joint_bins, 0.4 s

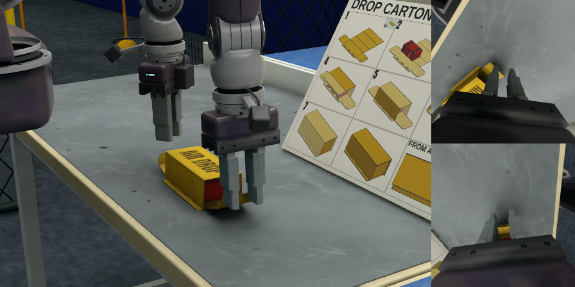R joints -6 53 3 122 -67 2 -15, 380 -165 40, 1 -4 -100, -100 4 -1, 26. L joints -15 48 6 118 -1 8 -37, 390 102 64, 0 0 -100, 79 62 0, 22. Torso joints 777. Base. Camera -74 -965 416, 44 84 -31, 88 -47 -3

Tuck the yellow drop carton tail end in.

130 129 126 130 129 125 125 72 130 129 129 127 130 127 82 54 128 128 128 128
